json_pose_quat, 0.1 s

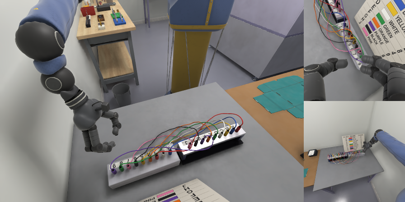R 987 -316 197, 15 42 -90, 99 -5 15, 32, tips 0 -28 159, 15 26 160, -15 26 160. Base. Camera 1189 -112 652, -66 -16 -73, -18 98 -5
{"arm": {"position": [0.987, -0.316, 0.197], "rotation": [0.097, -0.693, -0.683, -0.207], "gripper": 0.032, "thumb": [0.000, -0.028, 0.159], "index": [0.015, 0.026, 0.160], "middle": [-0.015, 0.026, 0.160]}, "base": [0.000, 0.000, 0.000]}

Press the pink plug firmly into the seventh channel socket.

{"arm": {"position": [0.968, -0.330, 0.198], "rotation": [0.141, -0.735, -0.602, -0.280], "middle": [-0.015, 0.027, 0.161]}}
